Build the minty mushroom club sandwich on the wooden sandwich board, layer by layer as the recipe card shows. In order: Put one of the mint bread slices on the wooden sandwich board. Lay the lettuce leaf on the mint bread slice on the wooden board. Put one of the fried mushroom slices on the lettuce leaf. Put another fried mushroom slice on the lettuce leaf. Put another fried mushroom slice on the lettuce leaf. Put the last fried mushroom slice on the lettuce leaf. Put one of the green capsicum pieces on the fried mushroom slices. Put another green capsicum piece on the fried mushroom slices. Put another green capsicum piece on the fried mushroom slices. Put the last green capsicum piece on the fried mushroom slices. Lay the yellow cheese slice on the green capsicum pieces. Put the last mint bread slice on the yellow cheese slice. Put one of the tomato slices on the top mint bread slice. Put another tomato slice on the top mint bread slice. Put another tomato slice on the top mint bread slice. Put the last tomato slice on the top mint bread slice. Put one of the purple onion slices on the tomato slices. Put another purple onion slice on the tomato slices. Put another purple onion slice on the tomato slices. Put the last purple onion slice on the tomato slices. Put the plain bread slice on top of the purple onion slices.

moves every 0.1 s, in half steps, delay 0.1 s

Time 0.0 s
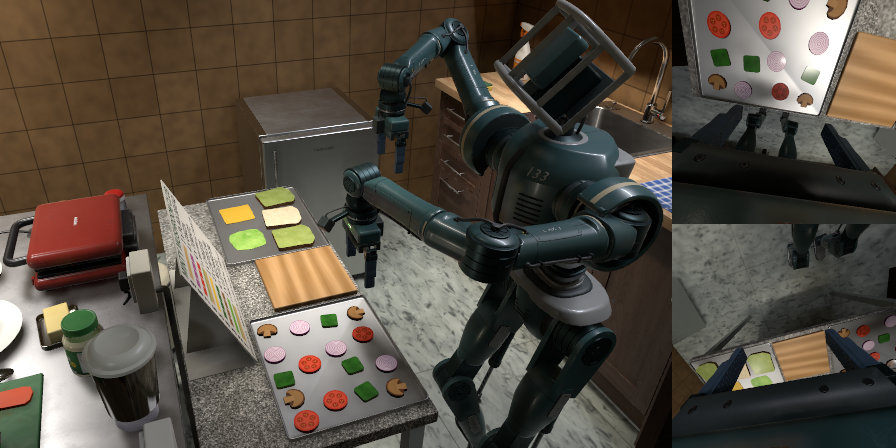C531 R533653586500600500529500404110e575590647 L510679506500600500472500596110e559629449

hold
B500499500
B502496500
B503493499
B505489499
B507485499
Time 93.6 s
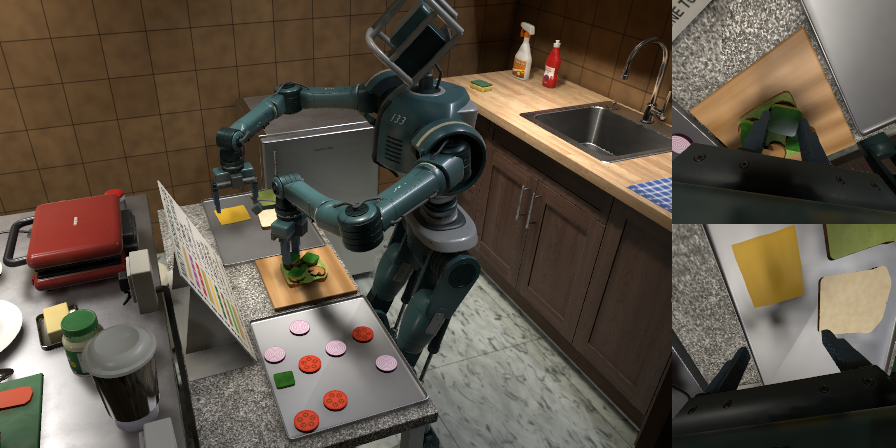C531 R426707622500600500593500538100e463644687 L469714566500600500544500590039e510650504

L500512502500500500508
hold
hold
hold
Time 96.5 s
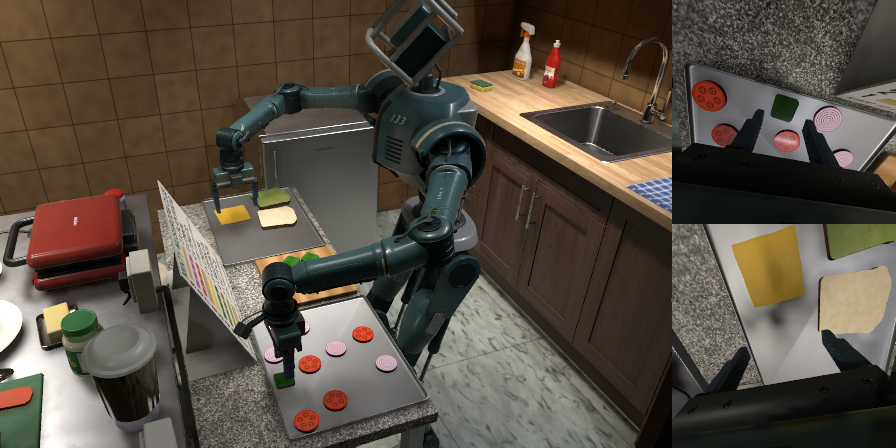C531 R426707622500600500593500538100e463644687 L470715471500600500464500593055e542646483

L500504500
hold
hold
hold
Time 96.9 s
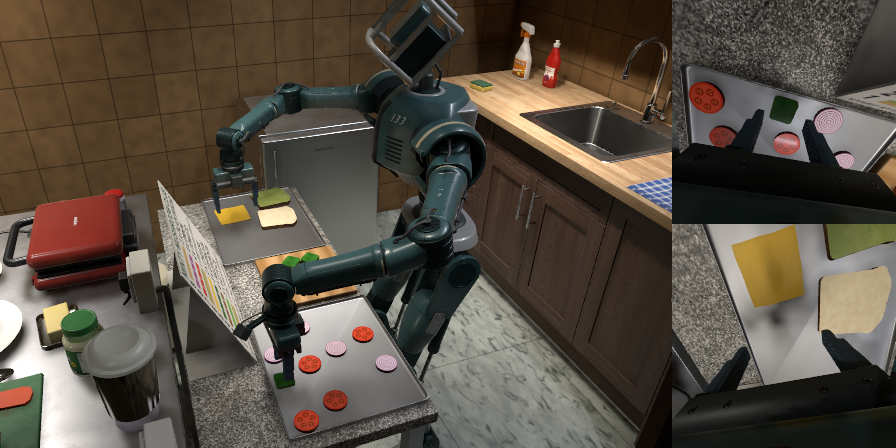C531 R426707622500600500593500538100e463644687 L470716471500600500464500593055e542647483

L500520500
L500540498
L500546498
L500536498
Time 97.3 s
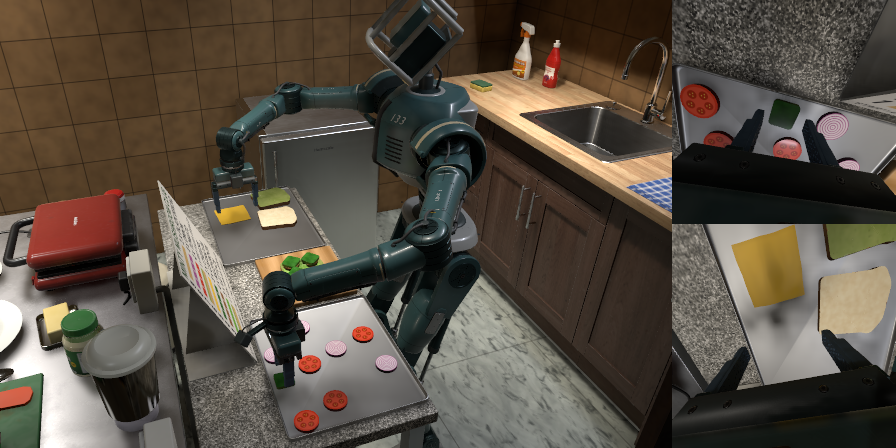C531 R426707622500600500593500538100e463644687 L470721471500600500464500593055e541648484

L500520500
hold
hold
L500500500500500500483
hold
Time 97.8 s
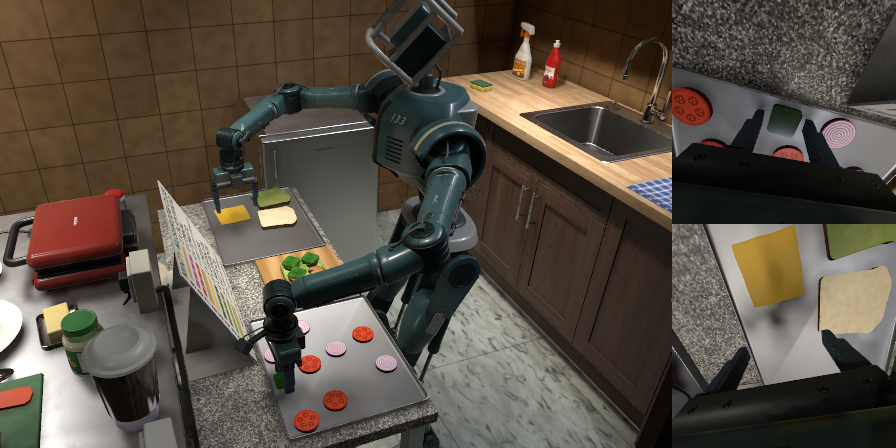C531 R426707622500600500593500538100e463644687 L470725471500600500464500593055e540650484

hold
hold
hold
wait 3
R495502521 L500492500
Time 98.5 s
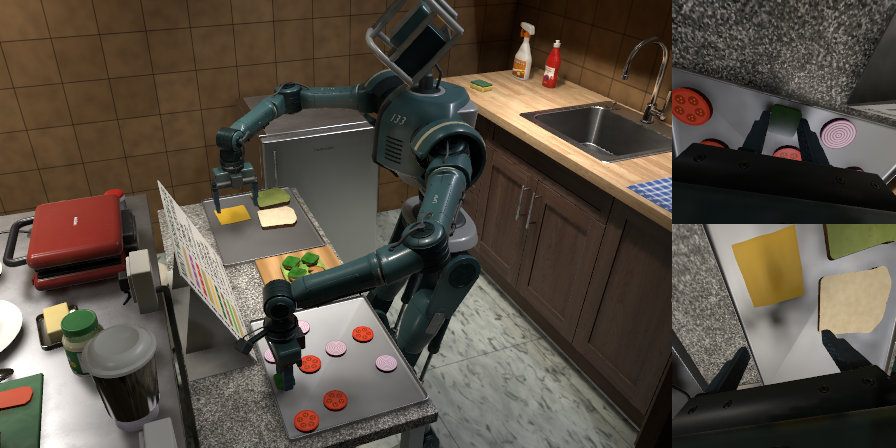C531 R426707622500600500593500538100e463644687 L470725471500600500464500593038e540650484

R492504543 L501480504
R487506566 L504466516500504500500
R484508579500500500504 L508460531500508500500
R483512583 L512466561500516500500
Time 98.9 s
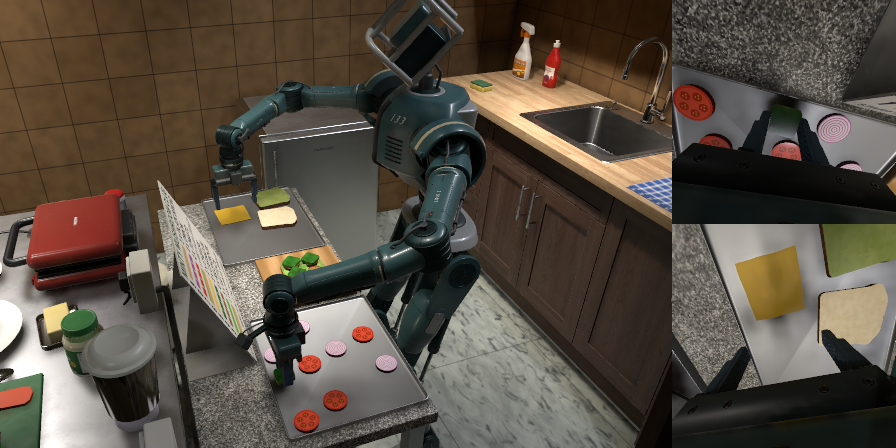C531 R424707630500600500593500538100e465645692 L470721472500600500465500594038e542648484

R484516577 L516474589500524500500
R487520556 L518482605500530500500
R492520533 L520484608502530500500
R498518512 L520486608502530500500
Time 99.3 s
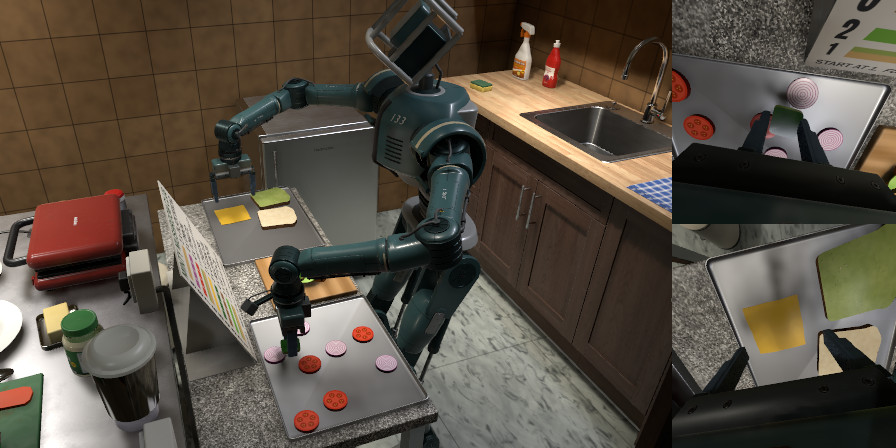C531 R420710646500600500593500538104e468646702 L473715489500600499480501598038e546646482

R501514504 L518486609502530500500
R500510500 L518486609500530500500e480492505
Re500494500 L520486608500530498500e476494505
R500502500 L520488608502530498500
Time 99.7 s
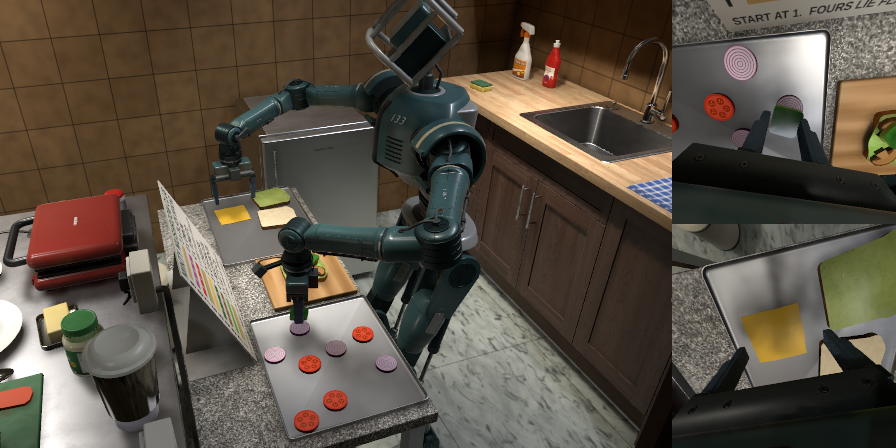C531 R420714647500600500593500538104e469647703 L477712511499600500502500600038e545645482

L520490606502528500500
L520486604500528500500
L522484604500530500500
R500500500 L522486604502530500500
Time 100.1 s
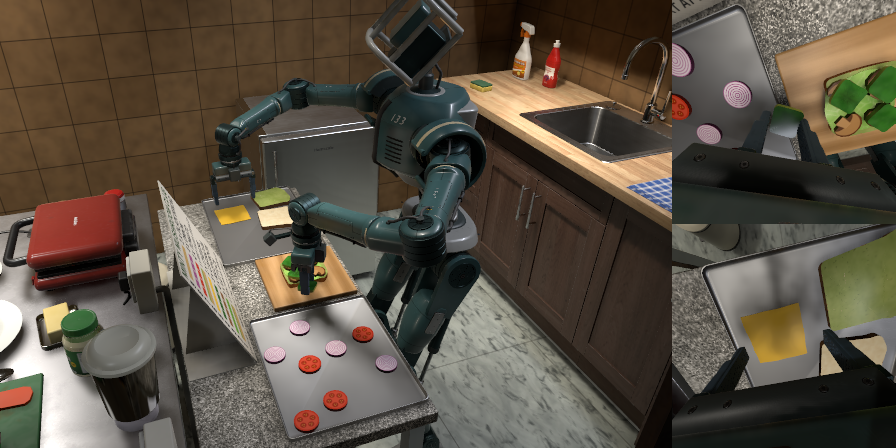C531 R420714647500600500593500538104e469646703 L481710534500600499523501597038e537646485

L521492600502528500500
L517502581500522498500
L511512553500514498500
L506516527502508500500e481502513
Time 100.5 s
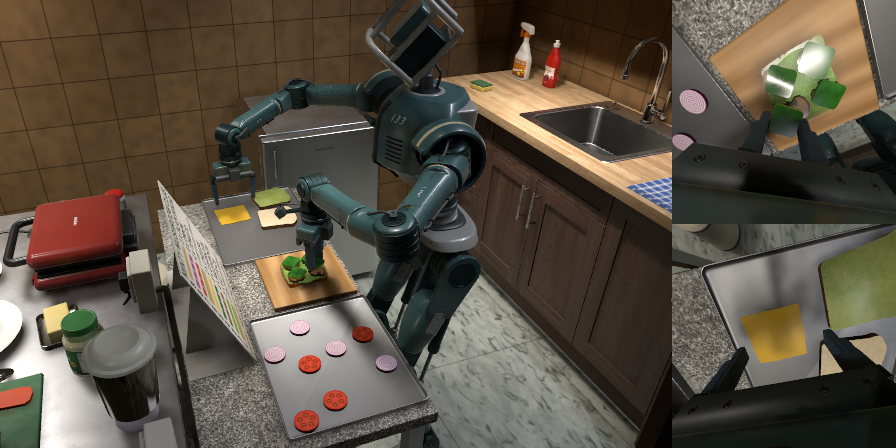C531 R420714647500600500593500538104e469646702 L485708554500600499541501591038e525648491

L503514510
L500510502
L500506500
hold
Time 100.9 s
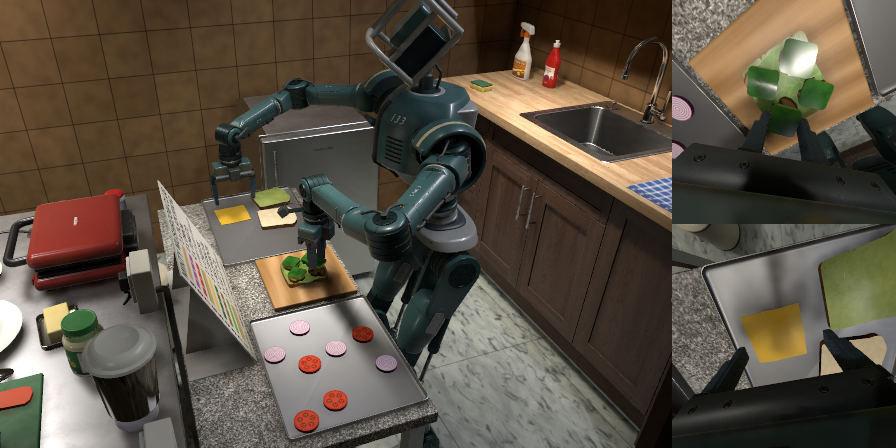C531 R420714647500600500593500538104e469646702 L486711557500600500545500589038e523649493

hold
hold
L500514500
L500528500
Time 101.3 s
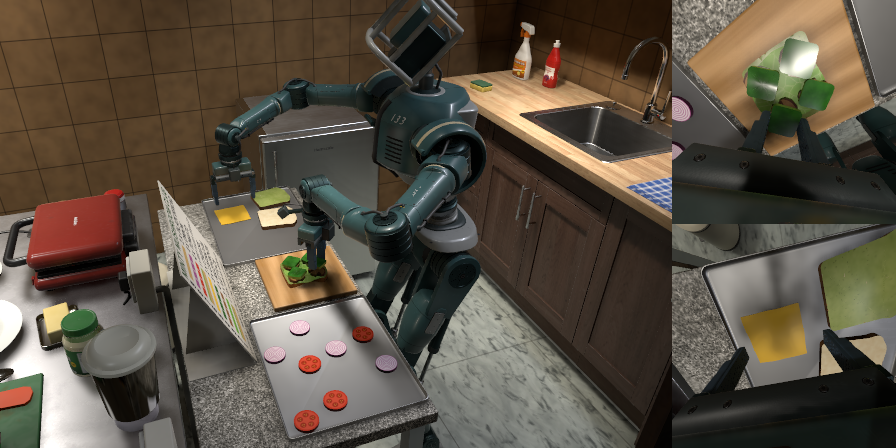C531 R420714647500600500593500538104e469646702 L486711557500600500545500589038e523649493

L500528500
L500520500500500500508
L498512502
hold
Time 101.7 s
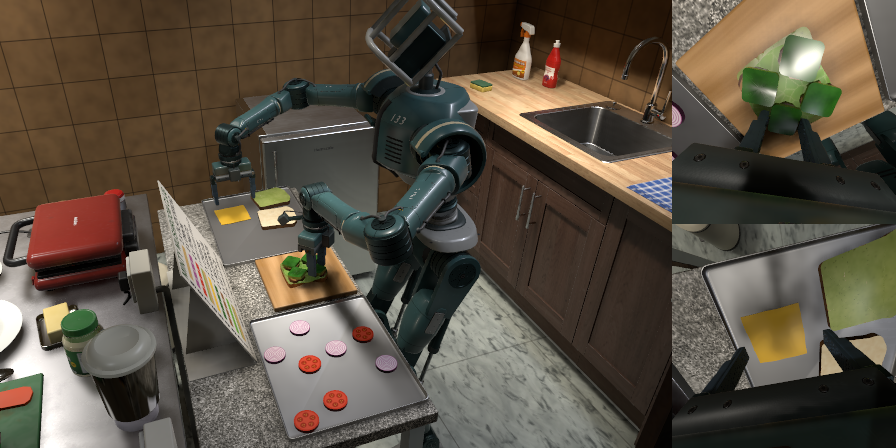C531 R420714647500600500593500538104e469646702 L486716557500600500545500590046e523651493

L500500500
hold
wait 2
L500488500
L498476500
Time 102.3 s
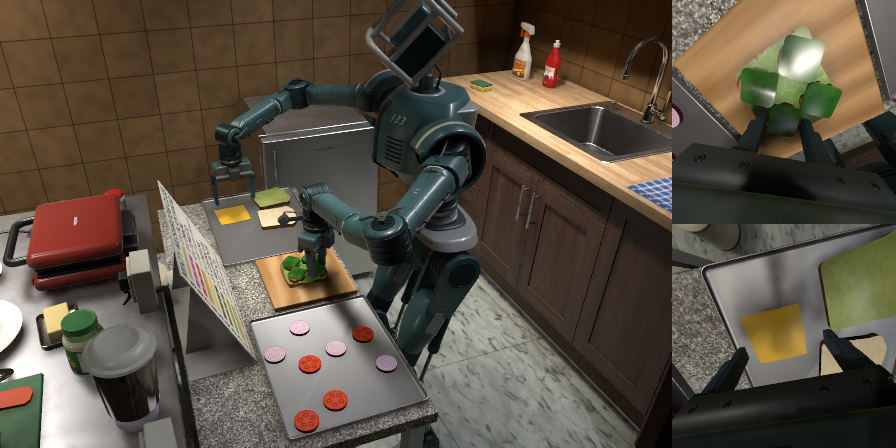C531 R420714647500600500593500538104e469646702 L486717558500600500545500590046e523651493

L495460505502498500500
L490450515504494497494
L473450540511486494500
L456462562521478491500
